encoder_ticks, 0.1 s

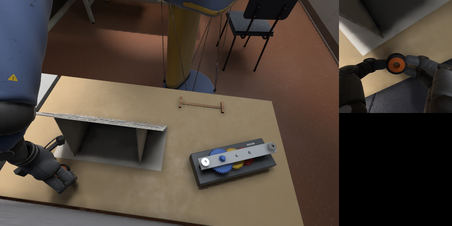R joints 23 110 -89 67 -31 38 75, 106 -1154 861, 0 -1 -100, 100 -8 0, 39, tips 0 -31 158, 15 30 160, -15 31 160. Torso joints 722. Base. Camera 464 -1059 1472, -29 45 -85, 80 59 4
2306,3297,1034,2813,1701,2477,2901,39,0,-31,158,15,30,160,-15,31,160,722,0,0,2048

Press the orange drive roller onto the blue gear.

2290,3318,1086,2848,1665,2464,2904,24,0,-22,154,15,22,157,-15,22,157,722,0,0,2048
